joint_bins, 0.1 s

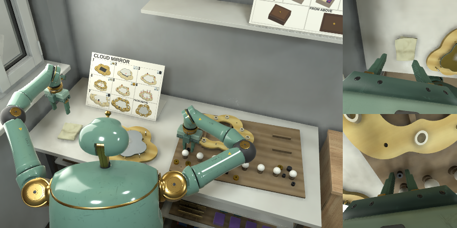R joints 142 71 -114 119 -115 109 38, 494 -344 24, 0 0 -100, -47 -89 0, 28. L joints 148 27 -126 61 -90 110 -39, 674 269 141, 0 -1 -100, -46 -89 0, 70. Torso joints 104. Base. Camera -585 -162 1163, 76 -7 -65, -7 -100 2

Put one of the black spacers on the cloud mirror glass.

128 128 128 128 128 128 128 1 128 128 128 128 128 128 128 162 128 128 128 128
